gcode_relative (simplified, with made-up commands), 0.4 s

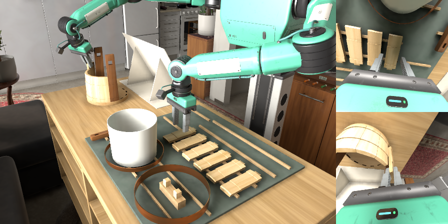R 619 -555 153, -38 -13 -91, 27 -96 3, 10. L 585 53 64, 0 0 -100, -15 -99 0, 51. Base. Camera 1166 650 541, -59 -67 -45, -75 66 0

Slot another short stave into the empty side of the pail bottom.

T1 G91 G1 X1.1 Y8.6 Z-6.4 A-0.6 B0.0 C0.0 S0.3
T2 G91 G1 X-5.2 Y-0.8 Z-17.7
